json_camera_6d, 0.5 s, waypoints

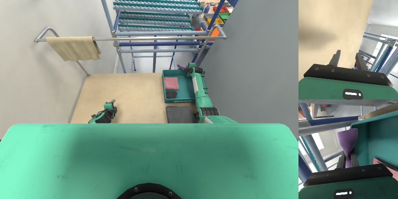R 360 -302 952, -2 -44 90, 1 90 44, 16. L -270 37 766, -1 -41 91, -1 -91 -41, 50. Base. Head 0 62. Camera 832, 0 -47 -88
{"right": {"position": [0.360, -0.302, 0.952], "rotation": [1.000, -0.014, 0.012, 0.007, 0.897, 0.443], "gripper": 0.016}, "left": {"position": [-0.270, 0.037, 0.766], "rotation": [-1.000, 0.013, -0.008, -0.009, -0.913, -0.407], "gripper": 0.050}, "base": [0.000, 0.000, 0.000], "head": [-0.001, 1.082]}

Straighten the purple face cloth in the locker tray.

{"right": {"position": [0.361, -0.261, 0.953], "rotation": [1.000, -0.014, 0.011, 0.010, 0.938, 0.345], "gripper": 0.011}, "left": {"position": [-0.270, 0.037, 0.766], "rotation": [-1.000, 0.014, -0.007, -0.010, -0.913, -0.407], "gripper": 0.050}, "base": [0.000, 0.000, 0.000], "head": [-0.002, 1.082]}
